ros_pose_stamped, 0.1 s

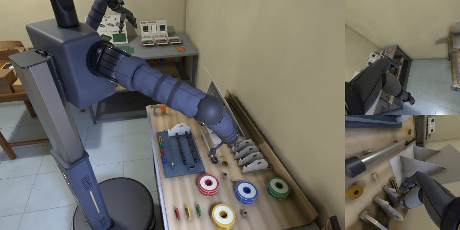R 492 -515 84, 53 -38 -76, 50 86 -8, 17, tips 15 31 124, 21 63 125, 4 63 125, -13 63 122, -28 65 109. L 528 295 481, 0 0 -100, -100 0 0, 96, tips 15 12 123, 21 -106 124, 4 -106 125, -13 -107 122, -28 -104 102. Base. Camera -305 -808 891, 58 53 -62, 67 -75 -1
right_pose: {position: {x: 0.4921, y: -0.5153, z: 0.0843}, orientation: {x: 0.229, y: 0.909, z: -0.126, w: 0.323}}
right_gripper: {position: 0.0171}
right_thumb: {thumb_x: 0.0153, thumb_y: 0.0308, thumb_z: 0.1243}
right_index: {index_x: 0.0210, index_y: 0.0630, index_z: 0.1255}
right_middle: {middle_x: 0.0040, middle_y: 0.0628, middle_z: 0.1251}
right_ring: {ring_x: -0.0128, ring_y: 0.0630, ring_z: 0.1215}
right_little: {little_x: -0.0278, little_y: 0.0647, little_z: 0.1094}
left_pose: {position: {x: 0.5278, y: 0.2951, z: 0.4814}, orientation: {x: 0.707, y: -0.707, z: 0.000, w: 0.000}}
left_gripper: {position: 0.0960}
left_thumb: {thumb_x: 0.0150, thumb_y: 0.0120, thumb_z: 0.1231}
left_index: {index_x: 0.0211, index_y: -0.1057, index_z: 0.1242}
left_middle: {middle_x: 0.0040, middle_y: -0.1062, middle_z: 0.1253}
left_ring: {ring_x: -0.0126, ring_y: -0.1069, ring_z: 0.1215}
left_little: {little_x: -0.0282, little_y: -0.1044, little_z: 0.1022}
base: {forward: 0.0000, left: 0.0000, turn_left: 0.000}

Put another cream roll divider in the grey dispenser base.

right_pose: {position: {x: 0.5019, y: -0.5215, z: 0.0692}, orientation: {x: 0.229, y: 0.909, z: -0.127, w: 0.323}}
right_gripper: {position: 0.0170}
right_thumb: {thumb_x: 0.0153, thumb_y: 0.0309, thumb_z: 0.1243}
right_index: {index_x: 0.0207, index_y: 0.0636, index_z: 0.1253}
right_middle: {middle_x: 0.0040, middle_y: 0.0628, middle_z: 0.1250}
right_ring: {ring_x: -0.0127, ring_y: 0.0622, ring_z: 0.1215}
right_little: {little_x: -0.0279, little_y: 0.0649, little_z: 0.1094}
left_pose: {position: {x: 0.5278, y: 0.2952, z: 0.4813}, orientation: {x: 0.707, y: -0.707, z: 0.000, w: 0.001}}
base: {forward: -0.0003, left: 0.0000, turn_left: 0.000}
